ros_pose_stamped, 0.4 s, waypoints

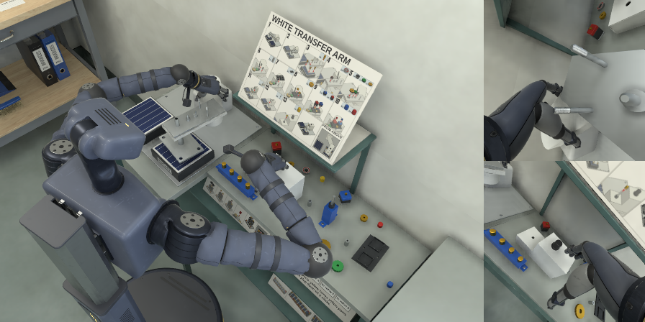R 460 -220 950, 0 0 -100, 100 0 0, 96, tips 15 -12 123, 21 106 124, 4 106 125, -13 107 122, -28 104 102. L 702 186 903, 30 25 -92, -62 78 0, 96, tips 14 12 123, 24 -101 126, 6 -101 126, -10 -42 57, -22 -41 51. Base. Camera -284 -642 2101, 51 36 -78, 56 -83 -2
right_pose: {position: {x: 0.4603, y: -0.2199, z: 0.9501}, orientation: {x: -0.707, y: -0.707, z: 0.001, w: 0.000}}
right_gripper: {position: 0.0960}
right_thumb: {thumb_x: 0.0150, thumb_y: -0.0120, thumb_z: 0.1231}
right_index: {index_x: 0.0211, index_y: 0.1056, index_z: 0.1242}
right_middle: {middle_x: 0.0040, middle_y: 0.1063, middle_z: 0.1253}
right_ring: {ring_x: -0.0125, ring_y: 0.1067, ring_z: 0.1216}
right_little: {little_x: -0.0281, little_y: 0.1044, little_z: 0.1022}
left_pose: {position: {x: 0.7018, y: 0.1860, z: 0.9027}, orientation: {x: -0.324, y: 0.925, z: 0.068, w: 0.188}}
left_gripper: {position: 0.0960}
left_thumb: {thumb_x: 0.0138, thumb_y: 0.0116, thumb_z: 0.1231}
left_index: {index_x: 0.0242, index_y: -0.1012, index_z: 0.1256}
left_middle: {middle_x: 0.0065, middle_y: -0.1009, middle_z: 0.1256}
left_ring: {ring_x: -0.0101, ring_y: -0.0418, ring_z: 0.0571}
left_little: {little_x: -0.0220, little_y: -0.0407, little_z: 0.0514}
base: {forward: 0.0000, left: 0.0000, turn_left: 0.000}

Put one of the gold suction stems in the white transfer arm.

right_pose: {position: {x: 0.4603, y: -0.2200, z: 0.9502}, orientation: {x: -0.707, y: -0.707, z: 0.000, w: 0.000}}
left_pose: {position: {x: 0.6915, y: 0.1773, z: 0.9713}, orientation: {x: -0.334, y: 0.923, z: 0.065, w: 0.181}}
left_gripper: {position: 0.0822}
left_thumb: {thumb_x: 0.0146, thumb_y: 0.0079, thumb_z: 0.1240}
left_index: {index_x: 0.0238, index_y: -0.0874, index_z: 0.1254}
left_middle: {middle_x: 0.0064, middle_y: -0.0882, middle_z: 0.1256}
left_ring: {ring_x: -0.0101, ring_y: -0.0402, ring_z: 0.0664}
left_little: {little_x: -0.0209, little_y: -0.0391, little_z: 0.0600}
